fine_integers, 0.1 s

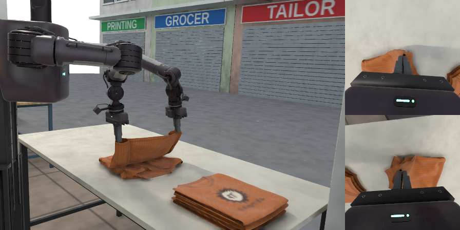R 334 119 173, 9 7 -99, -58 81 0, 3. L 623 327 172, 15 11 -98, 58 -81 0, 2. Base. Camera 392 -1211 524, 13 98 -18, 99 -12 5
33365,11885,17310,-9253,28912,557,307,62257,32705,17231,-29216,-9387,-2747,216,0,0,0

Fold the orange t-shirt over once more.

33179,12283,17837,-9242,28910,535,0,62549,33503,17800,-29192,-9379,-2854,0,-2,-21,0
